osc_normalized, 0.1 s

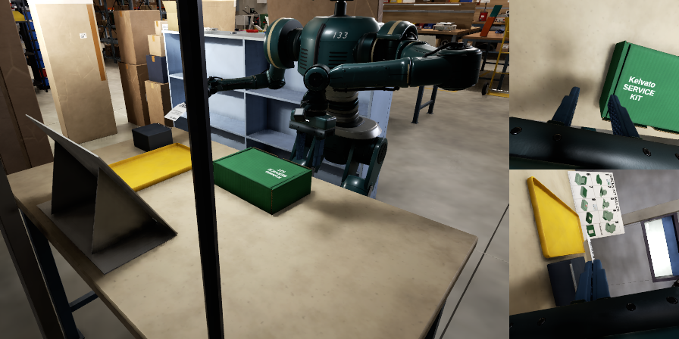R 300 -511 156, 93 35 -13, 14 0 99, 0. L 437 177 154, 8 -1 -100, -5 -100 1, 44. Base. Camera 1152 644 527, -66 -61 -43, -68 74 -1

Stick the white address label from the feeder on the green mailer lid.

[0.036, 0.152, 0.003, 0.000, 0.000, 0.000, 1.00, 0.000, 0.000, 0.000, 0.000, 0.000, 0.000, 0.19, 0.000, 0.000, 0.000]
